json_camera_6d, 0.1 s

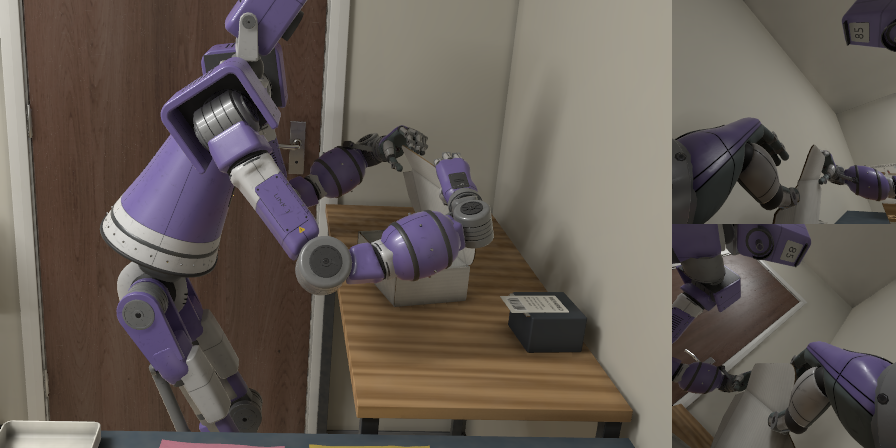R 221 -83 1756, 0 9 100, -14 -99 9, 42, tips 15 18 125, 20 75 125, 4 75 125, -12 76 121. L 162 -155 1978, 16 60 -78, -50 73 46, 41, tips 15 -18 124, 21 -75 126, 4 -75 126, -13 -76 122. Base. Camera 748, 6 -94 -33
{"right": {"position": [0.221, -0.083, 1.756], "rotation": [-0.989, 0.144, -0.017, -0.145, -0.986, 0.087], "gripper": 0.042, "thumb": [0.015, 0.018, 0.125], "index": [0.020, 0.075, 0.125], "middle": [0.004, 0.075, 0.125], "ring": [-0.012, 0.076, 0.121]}, "left": {"position": [0.162, -0.155, 1.978], "rotation": [-0.850, -0.324, -0.415, -0.503, 0.732, 0.460], "gripper": 0.041, "thumb": [0.015, -0.018, 0.124], "index": [0.021, -0.075, 0.126], "middle": [0.004, -0.075, 0.126], "ring": [-0.013, -0.076, 0.122]}, "base": [0.000, 0.000, 0.000]}

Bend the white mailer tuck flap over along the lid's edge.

{"right": {"position": [0.221, -0.083, 1.756], "rotation": [-0.989, 0.144, -0.017, -0.145, -0.986, 0.087], "gripper": 0.042, "thumb": [0.014, 0.018, 0.125], "index": [0.021, 0.074, 0.125], "middle": [0.004, 0.075, 0.125], "ring": [-0.012, 0.076, 0.121]}, "left": {"position": [0.166, -0.150, 1.961], "rotation": [-0.875, -0.271, -0.401, -0.456, 0.739, 0.495], "gripper": 0.042, "thumb": [0.015, -0.018, 0.125], "index": [0.021, -0.075, 0.126], "middle": [0.004, -0.075, 0.126], "ring": [-0.013, -0.076, 0.122]}, "base": [0.000, 0.000, 0.000]}
